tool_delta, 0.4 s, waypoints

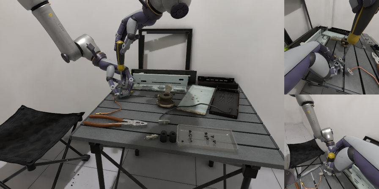R -74 123 663, -43 90 -11, -41 -9 91, 19, tips 14 33 136, 24 68 138, 5 68 137, -11 28 71. L -82 297 710, 19 78 -59, -95 0 -31, 30, tips 17 -29 136, 24 -73 137, 6 -79 137, -11 -28 70. Camera 320, 0 40 91, 100 1 0

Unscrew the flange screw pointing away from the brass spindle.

R503500494479500538485t501524492i499488496m500487494r500500500 L499501505500501500485t496480494i501504499m499517493r500500500
